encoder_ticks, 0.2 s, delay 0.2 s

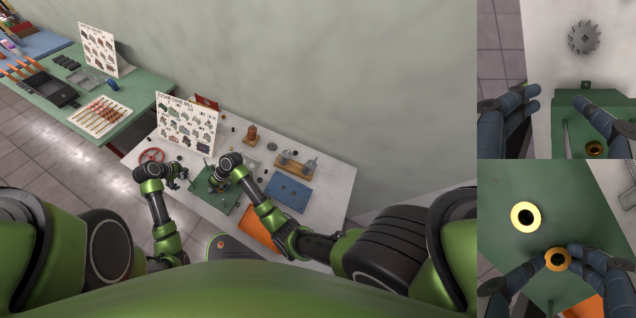R joints -37 5 100 40 -96 106, 376 91 108, 0 0 -100, 48 -88 0, 25, tips 0 -21 145, 12 21 146, -12 21 146. L joints 22 -12 122 33 -87 127, 411 291 132, 0 0 -100, 81 -59 0, 40, tips 0 29 146, 12 -28 147, -12 -28 147. Torso joints 645. Base. Head 0 60. Camera 99 1 894, 50 0 -87, 0 -100 0
1626,2110,3184,2502,950,3256,25,0,-21,145,12,21,146,-12,21,146,2300,1912,3440,2425,1058,3492,40,0,29,146,12,-28,147,-12,-28,147,645,0,0,2048,2047,2730

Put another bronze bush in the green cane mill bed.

1625,2111,3190,2502,945,3261,35,0,-27,146,12,27,147,-12,25,146,2300,1912,3440,2425,1058,3492,40,0,29,146,12,-28,147,-12,-28,147,645,0,0,2048,2048,2730
